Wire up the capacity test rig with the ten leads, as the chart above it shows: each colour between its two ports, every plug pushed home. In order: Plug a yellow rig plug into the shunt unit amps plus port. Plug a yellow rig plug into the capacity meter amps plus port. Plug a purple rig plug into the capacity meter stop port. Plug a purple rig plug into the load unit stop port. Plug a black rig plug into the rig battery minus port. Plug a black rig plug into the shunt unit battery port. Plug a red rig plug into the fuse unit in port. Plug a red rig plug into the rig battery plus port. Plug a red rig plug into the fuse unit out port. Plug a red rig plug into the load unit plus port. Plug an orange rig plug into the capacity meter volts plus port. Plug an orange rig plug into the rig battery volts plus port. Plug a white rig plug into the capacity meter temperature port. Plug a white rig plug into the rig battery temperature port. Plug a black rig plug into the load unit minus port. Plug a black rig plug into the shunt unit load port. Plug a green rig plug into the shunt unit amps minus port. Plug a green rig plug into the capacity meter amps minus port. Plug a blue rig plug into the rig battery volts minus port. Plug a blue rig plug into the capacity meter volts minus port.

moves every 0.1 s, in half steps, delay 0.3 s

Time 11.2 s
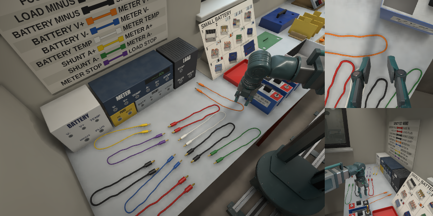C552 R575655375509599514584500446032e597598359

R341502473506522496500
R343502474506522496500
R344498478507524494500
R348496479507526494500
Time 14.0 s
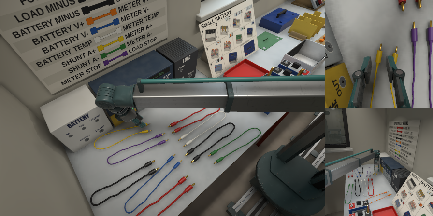C552 R463663358535592514538500408028e469608347

R500526500
R500516500
R501508498500500500471
R501504498
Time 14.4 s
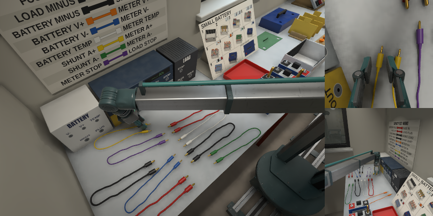C552 R464668359535592514538500408028e470613348

hold
hold
hold
hold
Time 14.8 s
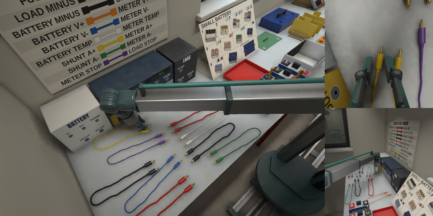C552 R464670359535592515538500408017e470615348

R500498500
R500486500
R500470500500496500500
R507440503500478500500
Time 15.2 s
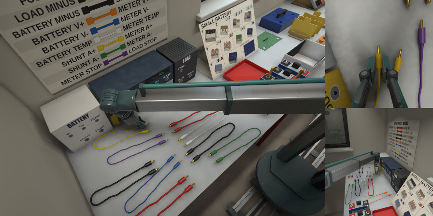C552 R464670359535592515538500408011e470615348

R515416506500458500500
R527398508500440500500
R533390510500432500500
R529386509500428500500
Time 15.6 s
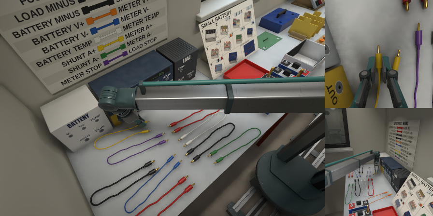C552 R464665359535592516543500410011e470612347

R523386507501426498500
R523388507503426499500
R530392507503426499500
R543410510500426500500
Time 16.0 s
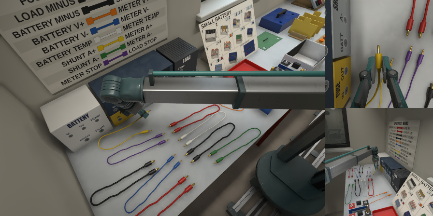C552 R468648360527593527571500430011e478597343

R558430515500426500500
R574456530500426500500
R584476544500426500500
R585490564500426500500
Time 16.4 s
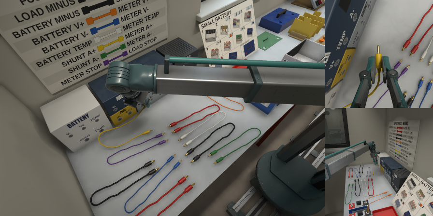C552 R473632360515592535593500462011e489583339

R578500578500426500500
R563506590500426500500
R550516594500426500500
R536534586502426501500
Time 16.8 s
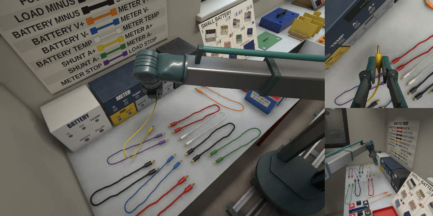C552 R485628366500593538600500500011e508578342

R525558576502428501500
R509592557502436501500
R495620543500448500500
R488632527500466500500
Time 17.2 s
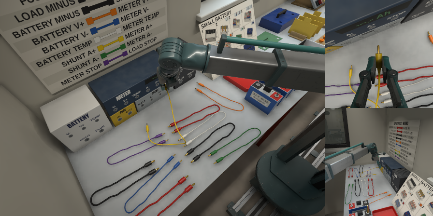C552 R494631380486593535592500538011e525580355

R489630519
R492610510
R496586505
R499554504
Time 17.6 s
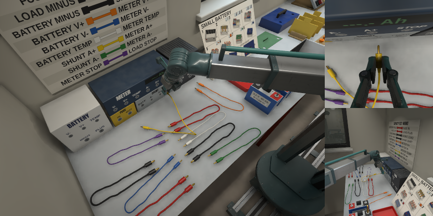C552 R494648386477593530579500561011e531593364

R499528502
hold
hold
hold
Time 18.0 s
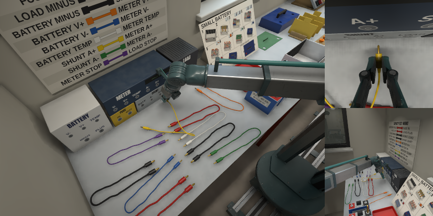C552 R493661387476592530578500563011e531606365

hold
hold
hold
hold
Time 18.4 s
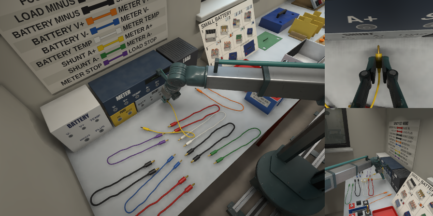C552 R493662387476592530578500562011e531608366

hold
hold
hold
R499500502
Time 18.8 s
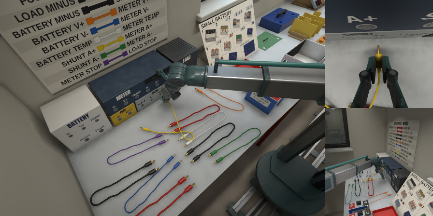C552 R493662387476592530578500562011e530608366

R498500506
R496502511
R493502514
R492502516
R493502514
R493500514
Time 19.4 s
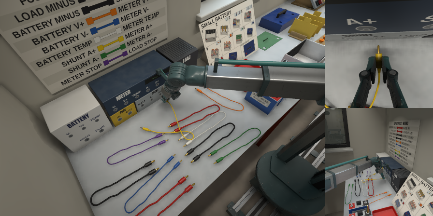C552 R493662388476592530578500562011e530608366

R491500514
R491500514
R491500514
R490500515
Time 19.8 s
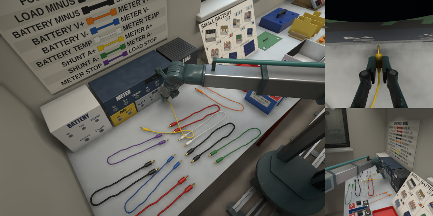C552 R491662390476592530578500562011e529608368

R492500516
R491502518
R491502518
R490502520
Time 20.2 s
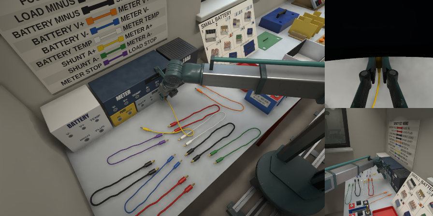C552 R490662392476593529578500563011e528608370

R490502522
R489502524
R490502522
R489502524
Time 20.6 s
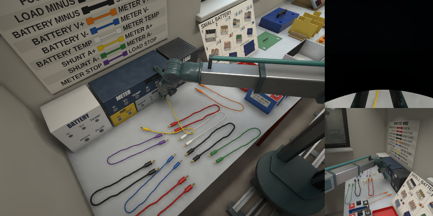C552 R489662393476593529578500563011e526608371

R499502502500500500500
hold
hold
hold
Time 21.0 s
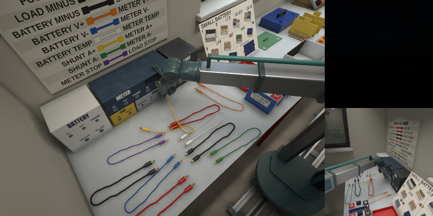C552 R489662394477593528578500563011e525608373

hold
hold
R500500500500500500500
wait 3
R500500500500500500515
R500500500500500500512
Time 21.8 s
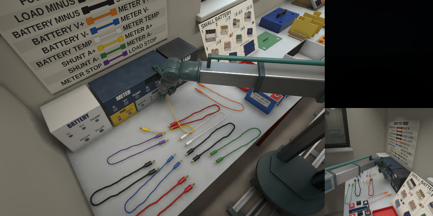C552 R489662394476593528578501563011e526607372

hold
hold
hold
R507482494
R512462485
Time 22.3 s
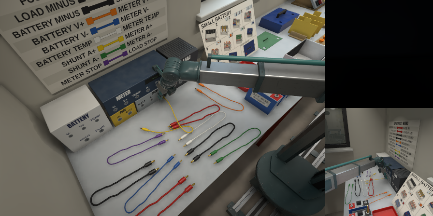C552 R488662394476593528578501563023e526607372

R506448468500494500500
R493448450500488500500
R477458430500478500500
R467472411500470500500
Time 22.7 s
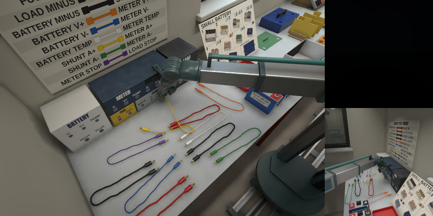C552 R489660393477593528578501563023e526606372

R459486399500464500500
R453496393500458500500
R448508389499456502500
R446518388499454502500
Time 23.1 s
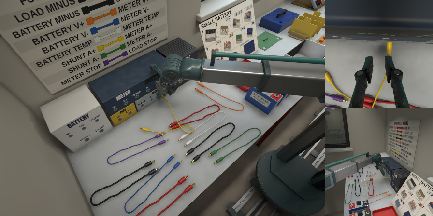C552 R487653384474593526572501570023e526600365

R446526394499456502500
R447534401499458502500
R454538419499464502500
R461540432500468500500
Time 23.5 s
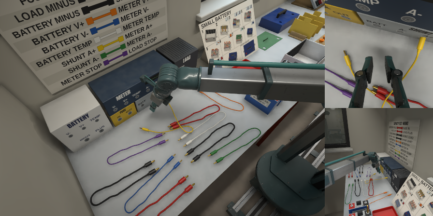C552 R480654368469593519555501584023e522600354

R474532454500478500500
hold
hold
hold
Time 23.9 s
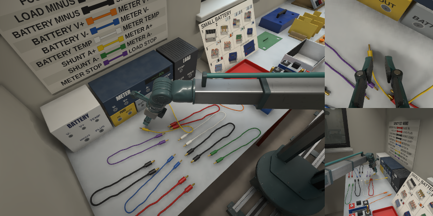C552 R472659354465593513537501593023e517605345

hold
hold
hold
hold
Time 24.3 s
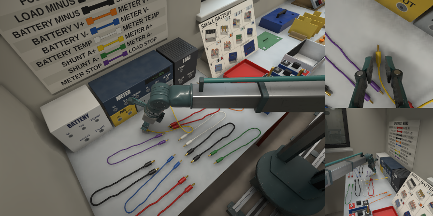C552 R471661351464593511531501595023e515607343

hold
R499500502
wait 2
R501516496500502500500
R503530493502504501500
R503542491
R501542492
R500534496
R501524498
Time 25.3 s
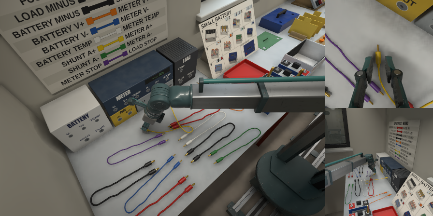C552 R471663351464593511532501595023e515608343

R500516500
R502510501
hold
hold
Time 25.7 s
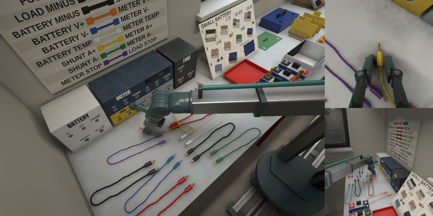C552 R471669350464593512533501594023e515613342

R500502500500500500477
hold
hold
hold
hold
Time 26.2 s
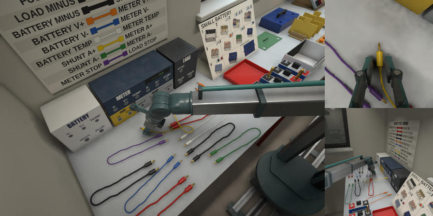C552 R471670350464593512533500594023e515614342

hold
R501494498
R501482498
R501456498
